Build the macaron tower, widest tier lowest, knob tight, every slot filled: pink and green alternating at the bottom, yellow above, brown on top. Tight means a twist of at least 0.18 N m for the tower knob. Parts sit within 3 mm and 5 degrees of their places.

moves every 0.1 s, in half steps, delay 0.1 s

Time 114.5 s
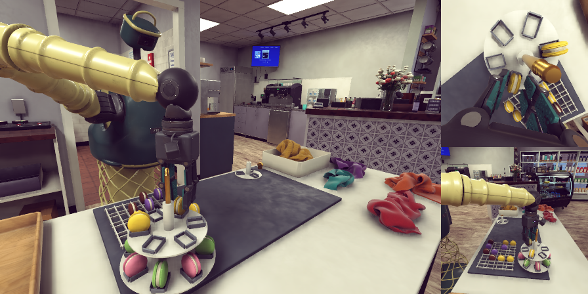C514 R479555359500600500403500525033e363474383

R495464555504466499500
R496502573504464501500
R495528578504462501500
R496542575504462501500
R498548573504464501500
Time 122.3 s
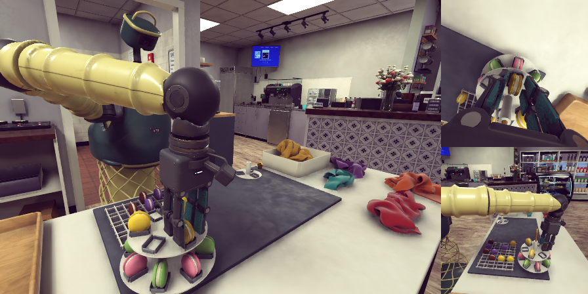C514 R486558336493599508429500429033e382487381

R516432529
R532436552498502499500
R543462572498504499500e510480508
R544486584498504499500
R536508588498506499500
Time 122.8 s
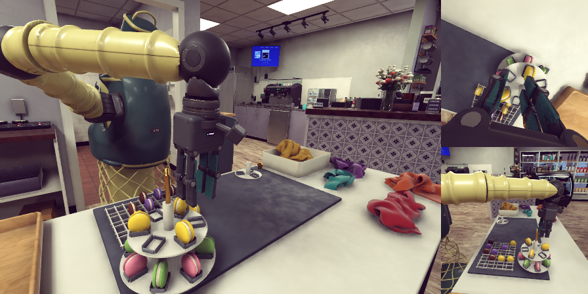C514 R492544346494600506428500430033e383480383

R523520591497506497500
R504534592497506497500
R487546588499506496500
R475558581499504496500
R467560574499504496500
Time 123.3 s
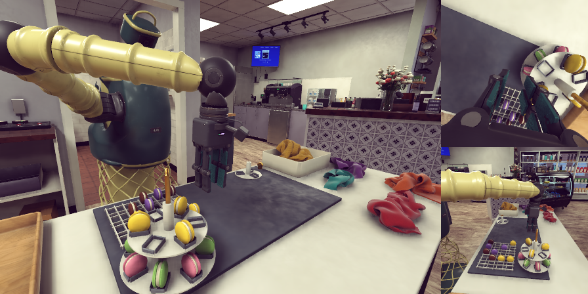C514 R496551370497600503425500434033e380477384

R461558574500506498500
R458558572498506499500
R460558570498506499500
R466548560500504498500e473516492
R474536546500504498500
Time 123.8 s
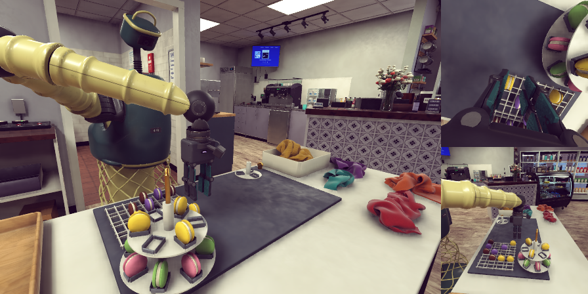C514 R486568390499600500421499438033e370479382

R484522529
R495508514
hold
hold
hold
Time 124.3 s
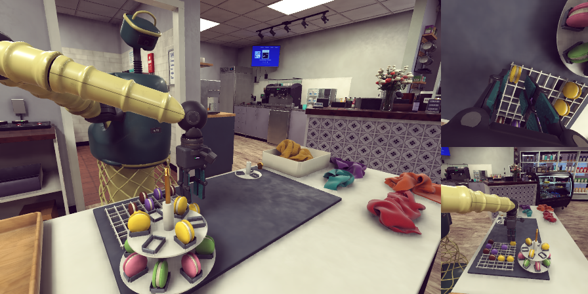C514 R482573397500600500420500440033e368481381

R500522500
R502544500
R502548500
R502538500
R500520502
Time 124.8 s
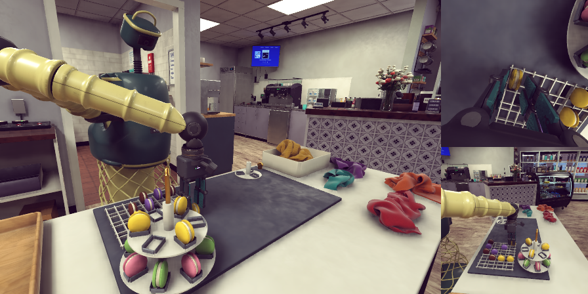C514 R482581397500600500420500440033e370484380

hold
hold
R498500500
hold
hold
R502498501500500500467
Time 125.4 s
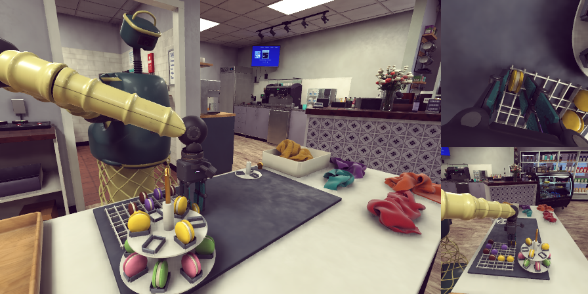C514 R482583397500600500420500440033e370485380

hold
R500500500
hold
R500490500
R500472502
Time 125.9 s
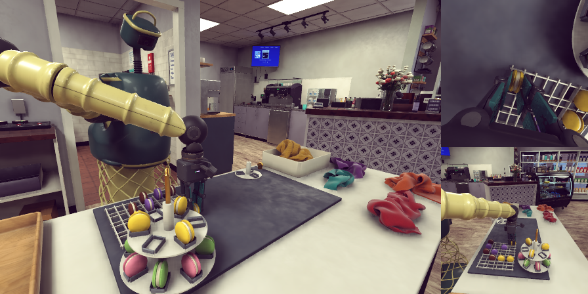C514 R482583397500600500420500440021e370485380

R496450491
R486436470500496500500
R477434450500494500500
R468438440500494500500
R466440436500494500500e449496501
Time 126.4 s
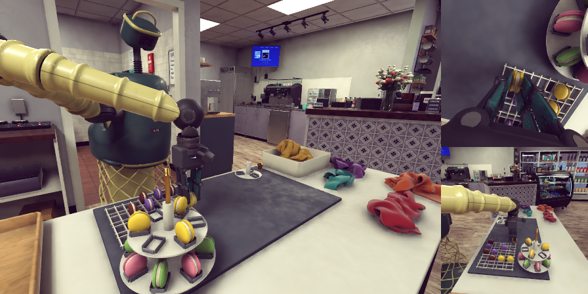C514 R479570391500600500422500438021e364480381

R463440435500494500500e453498501
R465442433499492502500e457496502
R466446430499492502500e466496502
R471460425499494502500
R476480419500494500500
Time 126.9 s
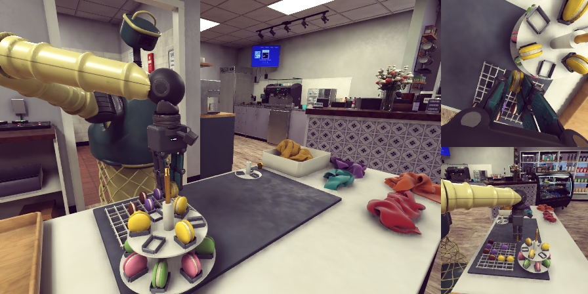C514 R470554372500600500426500433021e351479381

R481504433500494500500
R490524459498496500500
R496524483
R500512498498498500500
hold
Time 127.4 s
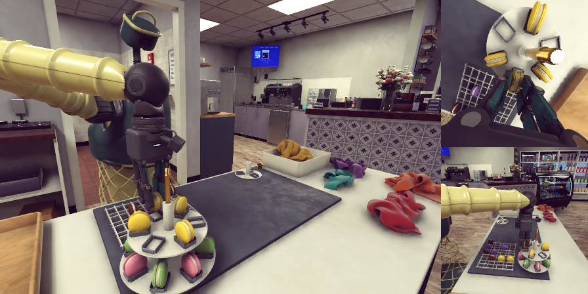C514 R465555357500600500429500430021e348482381

hold
hold
R500504500
R498508500
R499514502
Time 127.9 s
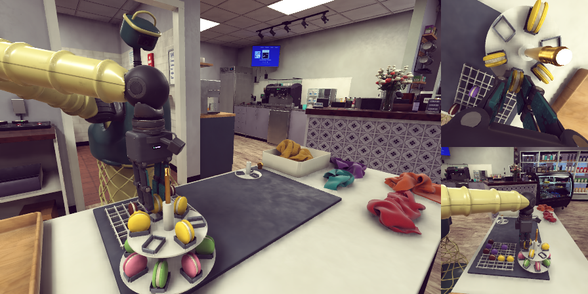C514 R465556357500600500429500429021e348482381

R500516502
hold
hold
R500498502
hold
R500500502500500500514
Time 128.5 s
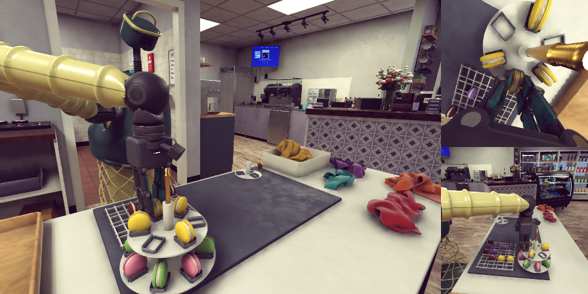C514 R465559357500600500429500429021e348483380

R500498502500500500512
hold
hold
R500496500
R500478500
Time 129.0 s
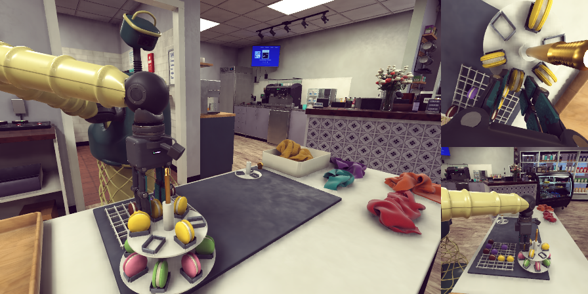C514 R465559357500600500429500429033e348483380

R497458505
R484450525497504497500
R470462545495508495500
R465508550495510495500
R470558545495512495500
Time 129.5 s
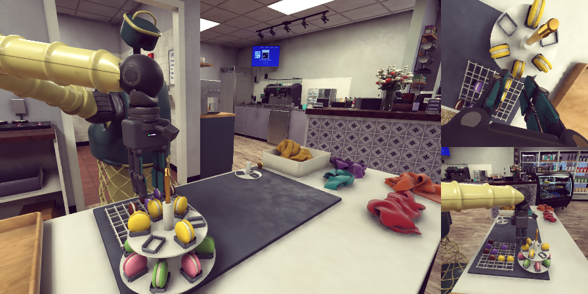C514 R461550362502600498427500431033e342479382

R478588534495512495500e470536495
R482590527495510497500
R486570518497508497500
R491548513497506497500
R494524508
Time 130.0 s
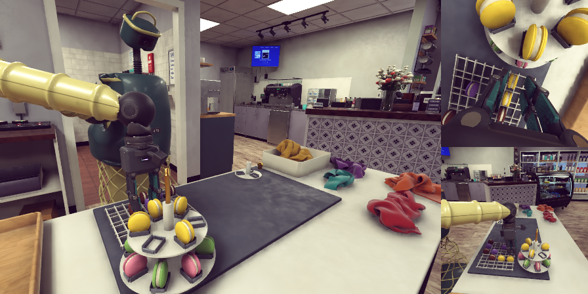C514 R455569371506600493421500439033e335486381

hold
hold
hold
R500524502
R500546502
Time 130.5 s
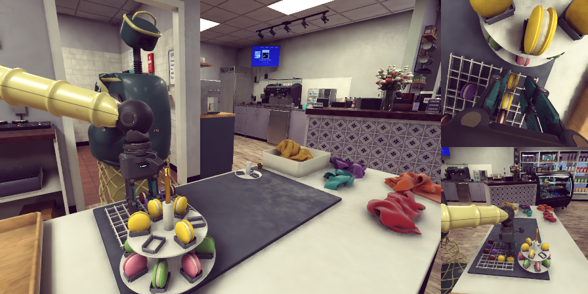C514 R454573371507599492420500440033e334487381

R499550502
R499538502
R499522502
hold
hold
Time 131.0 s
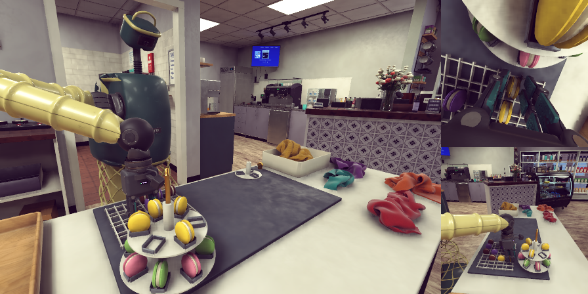C514 R454583372506599492420500440033e335491380

hold
R500498502500500500467
hold
hold
hold
hold
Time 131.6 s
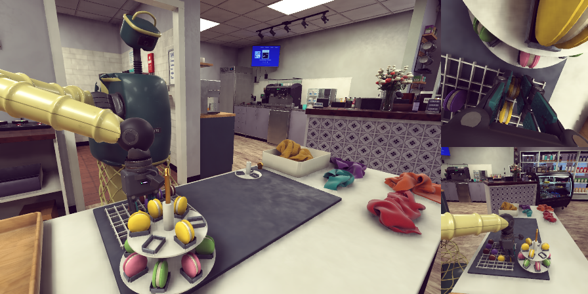C514 R454583372506599492420500440021e335490380

hold
R502488500
R502468501
R502444500500506500500
R500420498503516503500e493478506
R500406490505524505500
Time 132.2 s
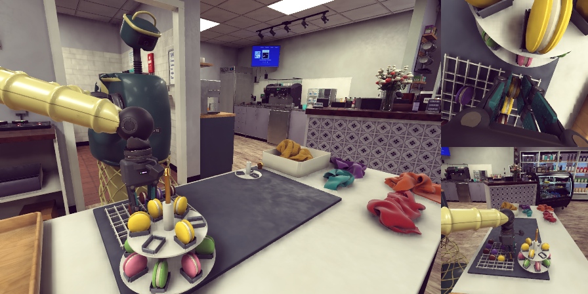C514 R454574371506599492418500443021e334488381

R500406475507530504500
R500414459507534504500
R500426442507534504500
R500440428507532502500
R500452418507532502500
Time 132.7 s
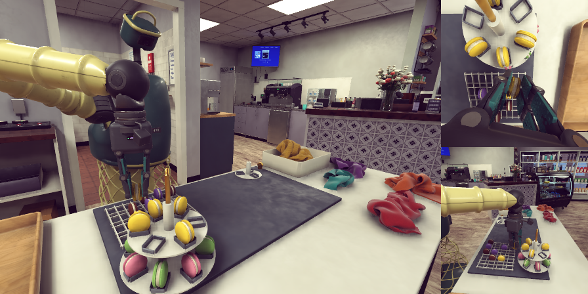C514 R454551361501600498405501469021e335481383

R503458413505534503500
R510464409505534503500
R530476414506532500500
R554498429506532500500e581506492
R568524450504532501500
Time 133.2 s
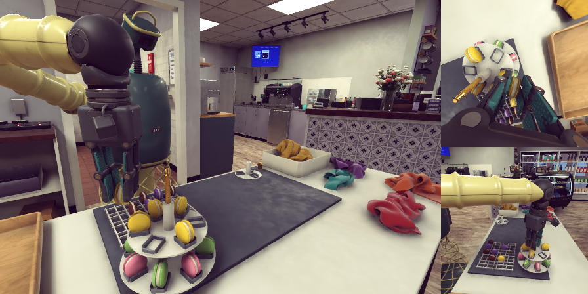C514 R458542337500600506400500500021e346477382

R571550470504532499500
R554558486504528499500
R530554495502522500500
R510538500501514498500
hold
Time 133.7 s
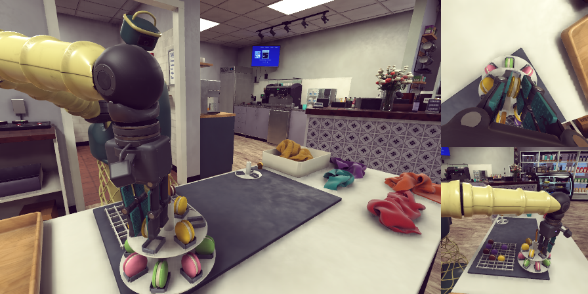C514 R472554330502599510403499525021e365483380

R500502502
hold
hold
R501504504
R501508504
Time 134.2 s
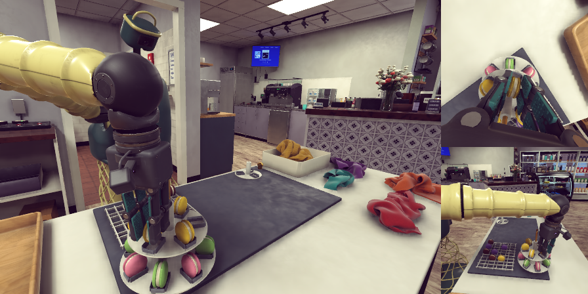C514 R472556330503599510403500526021e364484380

R503514503
R502516501
R500512502
hold
R500500502
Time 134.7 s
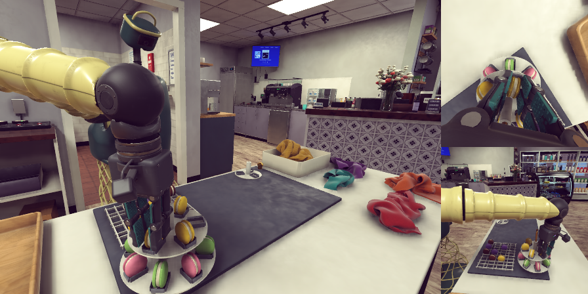C514 R472559331503599510403500526021e365485380

hold
R500500502500500500514
R500500502500500500512
hold
hold
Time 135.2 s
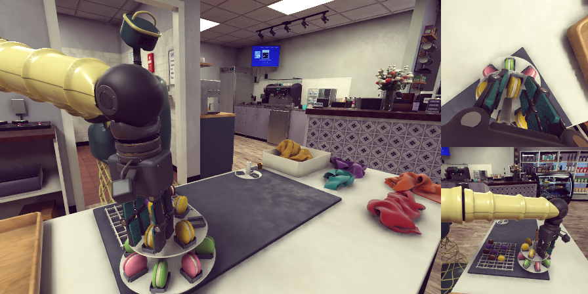C514 R472559331503599510403500526033e365485380

R500494502
R500474502
R493454506500498500500
R463446517498484500500
R430448532498472500500
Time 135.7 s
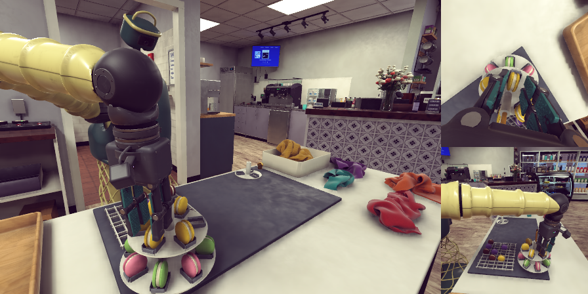C514 R471553332503599510403500524033e364483380

R417458548500466500500
R425470564502462500500
R453488586502462501500
R480504600500462502500e455508503
R491528597500462502500
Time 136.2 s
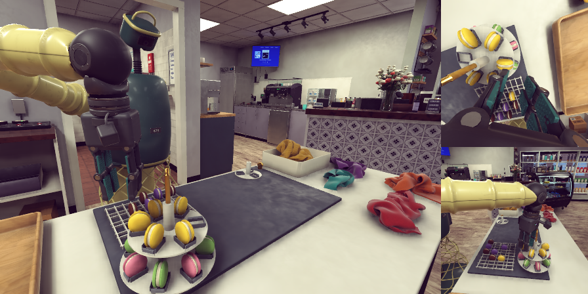C514 R454545349500600509400501491033e341479382

R489552589502462501500
R485566578502464501500
R482570575502462501500
R481572573502462501500
R481574571502466500500
